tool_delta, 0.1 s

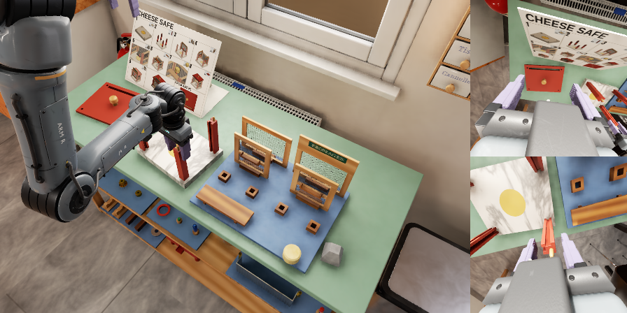R -172 811 663, 0 100 0, 78 0 -63, 50. L -393 637 1173, 0 100 0, 84 0 -55, 94. Base. Camera 978, 0 79 62, 100 0 0

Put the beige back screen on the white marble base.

R500500500500500500499 B500500500
